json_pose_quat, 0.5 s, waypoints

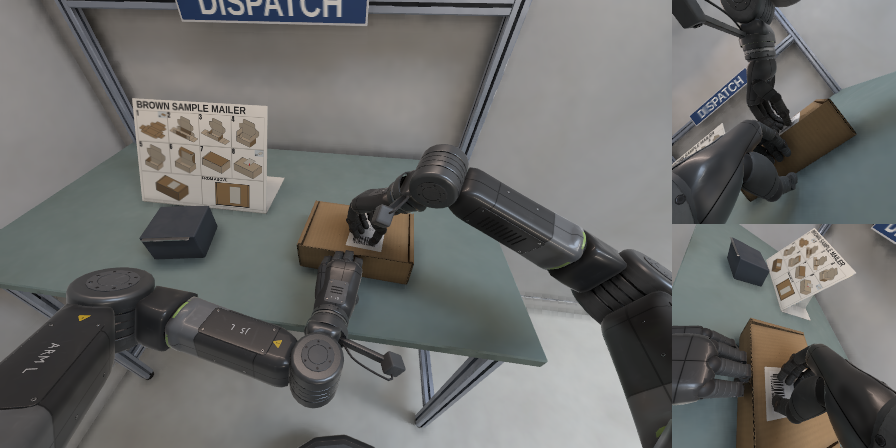R 486 -96 87, 1 0 -100, 75 66 1, 22, tips 14 30 124, 21 66 125, 4 67 125, -13 68 122, -28 70 109. L 419 -63 38, 64 -19 -74, -71 21 -67, 24, tips 15 -27 124, 21 -66 125, 4 -66 126, -12 -67 121, -28 -69 109. Base. Head -4 40. Camera 101 -6 494, 72 -5 -69, -7 -100 0
{"right": {"position": [0.486, -0.096, 0.087], "rotation": [0.005, 0.414, 0.910, 0.004], "gripper": 0.022, "thumb": [0.014, 0.030, 0.124], "index": [0.021, 0.066, 0.125], "middle": [0.004, 0.067, 0.125], "ring": [-0.013, 0.068, 0.122], "little": [-0.028, 0.070, 0.109]}, "left": {"position": [0.419, -0.063, 0.038], "rotation": [0.214, -0.557, 0.749, -0.288], "gripper": 0.024, "thumb": [0.015, -0.027, 0.124], "index": [0.021, -0.066, 0.125], "middle": [0.004, -0.066, 0.126], "ring": [-0.012, -0.067, 0.121], "little": [-0.028, -0.069, 0.109]}, "base": [0.000, 0.000, 0.000], "head": [-0.067, 0.707]}

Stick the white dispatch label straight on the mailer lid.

{"right": {"position": [0.478, -0.096, 0.089], "rotation": [0.000, 0.413, 0.911, -0.002], "gripper": 0.029, "thumb": [0.015, 0.024, 0.125], "index": [0.021, 0.067, 0.125]}, "left": {"position": [0.415, -0.059, 0.042], "rotation": [0.216, -0.559, 0.748, -0.286], "gripper": 0.037, "thumb": [0.015, -0.021, 0.124], "index": [0.021, -0.072, 0.125], "middle": [0.004, -0.081, 0.126], "ring": [-0.012, -0.073, 0.121], "little": [-0.028, -0.075, 0.109]}}
